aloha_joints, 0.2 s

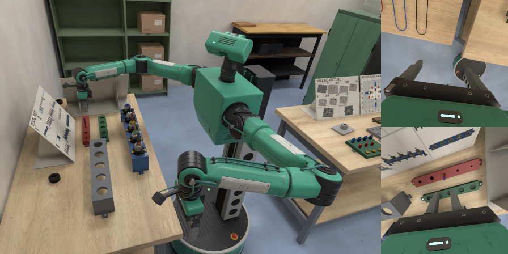R joints 87 48 -87 68 -92 90 -153, 706 -427 163, -2 0 -100, -13 -99 0, 28. L joints 8 99 3 108 103 -98 18, 437 548 306, 0 0 -100, 0 -100 0, 110. Torso joints 631. Base. Camera 640 979 960, -33 -76 -56, -94 34 9
[0.148, 1.734, 0.056, 1.885, 1.789, -1.711, 0.322, 1.00, 1.515, 0.843, -1.521, 1.192, -1.601, 1.576, -2.666, 0.26, 0.631, 0.000, 0.000, 0.000]

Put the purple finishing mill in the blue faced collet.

[0.157, 1.731, 0.051, 1.886, 1.788, -1.716, 0.323, 1.00, 1.473, 0.799, -1.527, 1.095, -1.619, 1.520, -2.705, 0.26, 0.631, 0.000, 0.000, 0.000]
